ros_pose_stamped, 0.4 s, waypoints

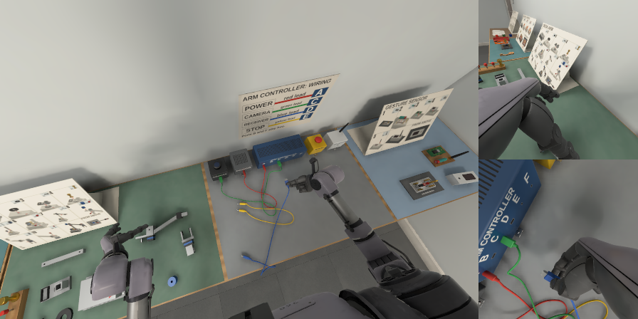R 360 -333 867, 21 80 -56, 0 -58 -82, 4, tips 15 38 123, 21 56 125, 5 56 125, -12 43 56, -28 40 51. L 368 369 993, 54 -29 -79, -28 -95 15, 96, tips 15 12 123, 26 -105 124, 5 -106 125, -16 -106 122, -40 -102 103. Base. Head -18 65. Camera 218 -19 1656, 40 -13 -91, -31 -95 0
right_pose: {position: {x: 0.3598, y: -0.3334, z: 0.8672}, orientation: {x: -0.883, y: 0.047, z: -0.094, w: 0.458}}
right_gripper: {position: 0.0038}
right_thumb: {thumb_x: 0.0150, thumb_y: 0.0375, thumb_z: 0.1234}
right_index: {index_x: 0.0212, index_y: 0.0562, index_z: 0.1251}
right_middle: {middle_x: 0.0050, middle_y: 0.0565, middle_z: 0.1249}
right_ring: {ring_x: -0.0118, ring_y: 0.0427, ring_z: 0.0558}
right_little: {little_x: -0.0277, little_y: 0.0401, little_z: 0.0507}
left_pose: {position: {x: 0.3683, y: 0.3687, z: 0.9929}, orientation: {x: 0.940, y: -0.114, z: 0.301, w: 0.115}}
left_gripper: {position: 0.0960}
left_thumb: {thumb_x: 0.0150, thumb_y: 0.0120, thumb_z: 0.1231}
left_index: {index_x: 0.0259, index_y: -0.1054, index_z: 0.1244}
left_middle: {middle_x: 0.0050, middle_y: -0.1062, middle_z: 0.1253}
left_ring: {ring_x: -0.0161, ring_y: -0.1063, ring_z: 0.1217}
left_little: {little_x: -0.0397, little_y: -0.1020, little_z: 0.1032}
base: {forward: 0.0000, left: 0.0000, turn_left: 0.000}
head: {pan: -0.314, tilt: 1.135}

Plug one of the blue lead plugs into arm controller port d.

right_pose: {position: {x: 0.3589, y: -0.3320, z: 0.8667}, orientation: {x: -0.883, y: 0.047, z: -0.093, w: 0.458}}
right_gripper: {position: 0.0000}
right_thumb: {thumb_x: 0.0190, thumb_y: 0.0651, thumb_z: 0.1111}
right_index: {index_x: 0.0202, index_y: 0.0402, index_z: 0.1181}
right_middle: {middle_x: 0.0050, middle_y: 0.0434, middle_z: 0.1184}
right_ring: {ring_x: -0.0115, ring_y: 0.0419, ring_z: 0.0562}
right_little: {little_x: -0.0273, little_y: 0.0394, little_z: 0.0511}
left_pose: {position: {x: 0.3674, y: 0.3698, z: 0.9931}, orientation: {x: 0.940, y: -0.115, z: 0.301, w: 0.115}}
left_thumb: {thumb_x: 0.0150, thumb_y: 0.0119, thumb_z: 0.1231}
base: {forward: 0.0487, left: -0.0429, turn_left: -0.053}
